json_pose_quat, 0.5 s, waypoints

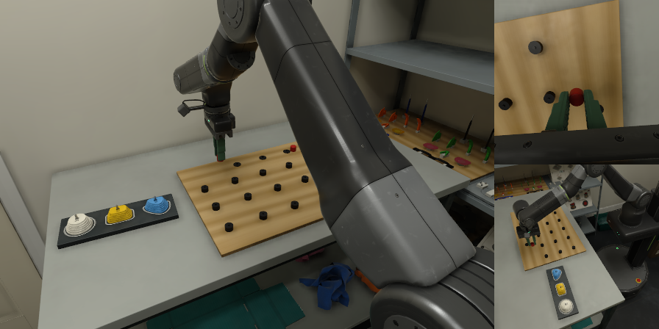R 724 39 82, 0 1 -100, 100 -1 0, 19. Base. Camera -32 250 519, 80 -31 -52, -37 -93 -2
{"arm": {"position": [0.724, 0.039, 0.082], "rotation": [0.001, -0.710, -0.704, -0.003], "gripper": 0.019}, "base": [0.000, 0.000, 0.000]}

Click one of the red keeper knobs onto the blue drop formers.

{"arm": {"position": [0.662, 0.187, 0.088], "gripper": 0.011}}
